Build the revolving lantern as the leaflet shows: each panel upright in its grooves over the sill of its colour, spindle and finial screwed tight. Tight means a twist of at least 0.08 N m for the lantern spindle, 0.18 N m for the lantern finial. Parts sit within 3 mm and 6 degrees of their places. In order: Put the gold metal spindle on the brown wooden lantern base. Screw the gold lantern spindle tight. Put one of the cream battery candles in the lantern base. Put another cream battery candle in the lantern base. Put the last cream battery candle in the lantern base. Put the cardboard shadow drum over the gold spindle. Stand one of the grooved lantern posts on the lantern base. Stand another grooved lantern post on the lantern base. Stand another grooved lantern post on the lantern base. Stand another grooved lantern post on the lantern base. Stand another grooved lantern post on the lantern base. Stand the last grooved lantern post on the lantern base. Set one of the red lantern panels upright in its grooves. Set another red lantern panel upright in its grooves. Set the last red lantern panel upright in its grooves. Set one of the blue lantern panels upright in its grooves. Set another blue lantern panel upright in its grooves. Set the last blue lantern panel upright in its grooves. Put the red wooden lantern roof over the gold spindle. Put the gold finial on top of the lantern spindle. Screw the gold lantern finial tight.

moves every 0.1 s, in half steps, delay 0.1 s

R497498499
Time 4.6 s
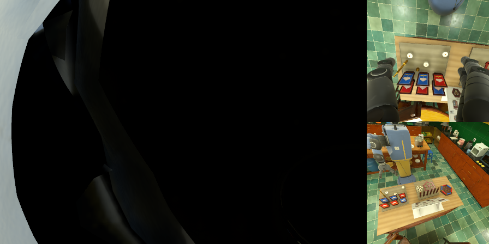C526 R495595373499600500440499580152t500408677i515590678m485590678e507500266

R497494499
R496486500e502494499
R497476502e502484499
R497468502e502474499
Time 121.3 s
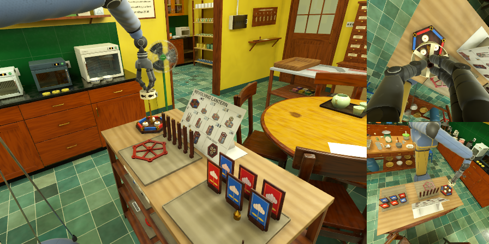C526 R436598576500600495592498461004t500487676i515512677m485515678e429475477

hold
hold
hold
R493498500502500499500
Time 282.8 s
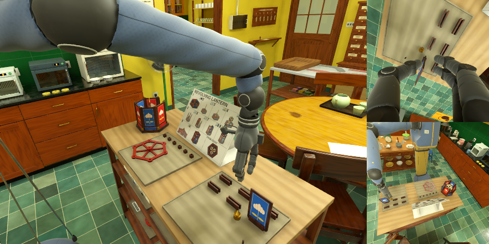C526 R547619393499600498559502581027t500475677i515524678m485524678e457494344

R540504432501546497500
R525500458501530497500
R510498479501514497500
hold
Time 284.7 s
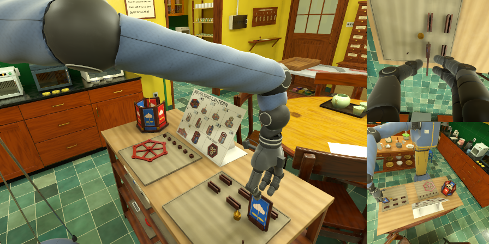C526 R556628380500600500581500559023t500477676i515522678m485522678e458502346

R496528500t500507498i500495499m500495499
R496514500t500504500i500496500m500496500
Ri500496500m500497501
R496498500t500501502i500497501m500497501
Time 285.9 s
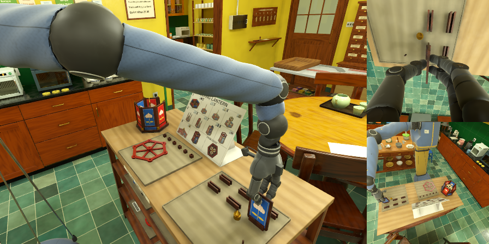C526 R556632380500600500581500559002t500487677i515511679m485511679e458505347

R496460500t500521489i500484492m500484492
R496472500t500520490i500485493
hold
hold
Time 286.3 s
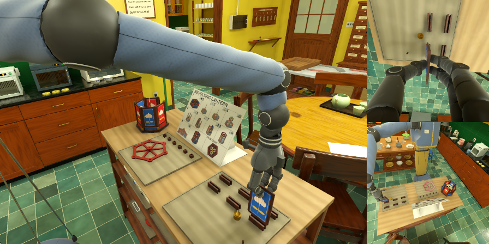C526 R556626380500600500581500559000t500489676i515510677m485510677e458501345

hold
R493476507500496500500
R486454519500492500500
R471440544501480497500
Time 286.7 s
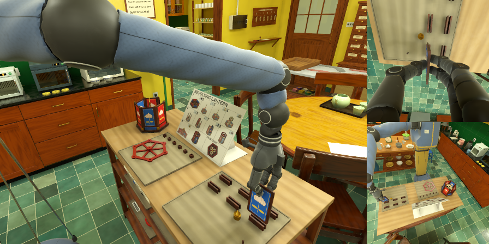C526 R556624381500600500579500561000t500489676i515510677m485510677e458501345

R457442570502468496500
R445452592502460496500
R439464605502456496500e502476503
R435474610501452494500e503478512
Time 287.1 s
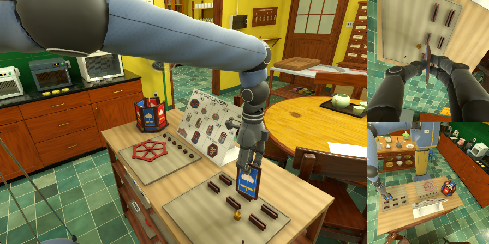C526 R547613397503600502562497578000t500489676i515510677m485510677e456494339

R435476610501452494500e505484516
R435476610501452494500e507488522
R436474612501452494500e509486530
R435476610501452494500e511488536
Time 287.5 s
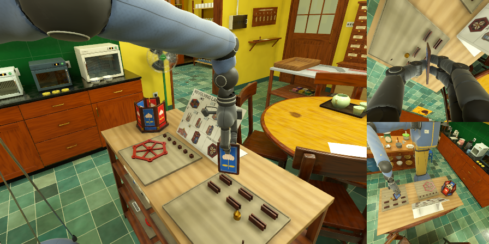C526 R533609421508600504531494595000t500489676i515510677m485510677e456489340

R435474610501452494500
R434476608500452493500
R436476612499452491500
R436476612497452492500e515484561
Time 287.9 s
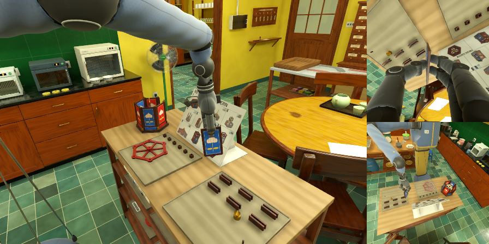C526 R520604444512599507495494600000t500489676i515510677m485510677e458486347

R436476612497452492500e514480562
R435474610497452492500e512480564
R434478608497454492500e512488571
R435474610496454490500e510484576
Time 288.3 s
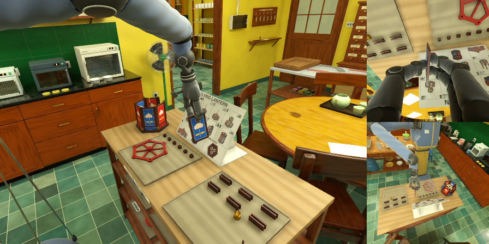C526 R508600465515598509464497593000t500489676i515510677m485510677e461481360

R435476610496452490500e508482580
R436474612496452490500e505480587
R433476611495452489500e502482586
R435476610495454489500e500482593
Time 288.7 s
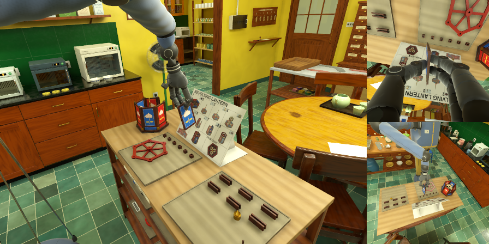C526 R493595492519597512431505572000t500489676i515510677m485510677e462476378

R436476609495454489500e496482595
R435474610494454487500e491478598
R435474610493454488500
R433474611493454488500
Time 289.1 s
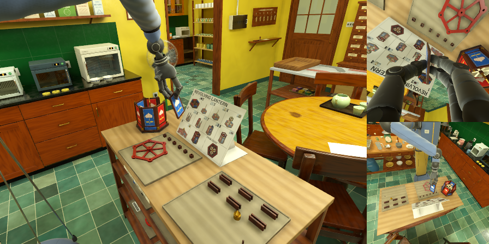C526 R480591515523596515412515545000t500489676i515510677m485510677e461471398

R433476611491454486500
R435476610491454486500e471478608
R435476610491454486500e465474610
R434476608490454485500e461480607
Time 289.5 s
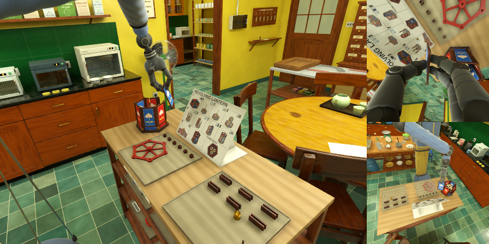C526 R467586539527595517404525511000t500489676i515510677m485510677e456466421

R435474610490454485500e455482609
R433478611490456485500e450484608
R434482608490456485500e446486605
R439496598490460485500e446496598
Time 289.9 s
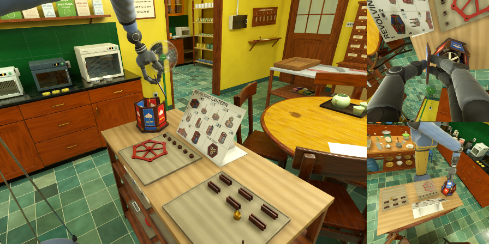C526 R453582562531593519409535477000t500489676i515510677m485510677e446460445

R449512584491466486500
R464534559495476492500
R480550532500486496500
R492552510501494497500
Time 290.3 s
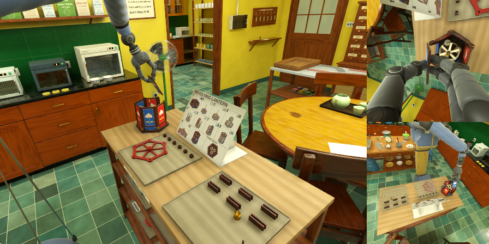C526 R444587578533592521420539455000t500489676i515510677m485510677e436461463

R497542499
R496522498
R494506499
hold
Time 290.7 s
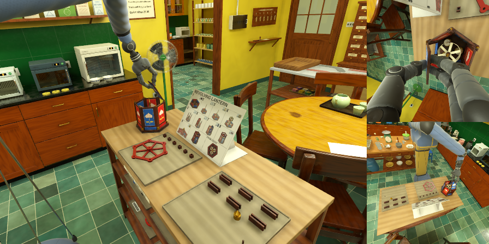C526 R444595579534592522421540454000t500489676i515510677m485510677e436467465

hold
R498496508499500503500
R500496514498500504500
R500496512
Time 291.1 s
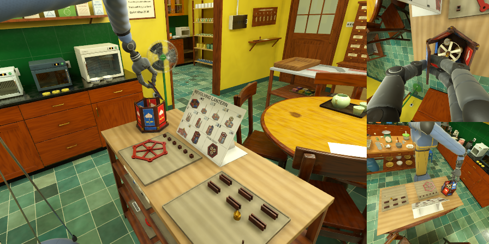C526 R444594580533592522420539454000t500489676i515510677m485510677e436467465

hold
hold
hold
hold
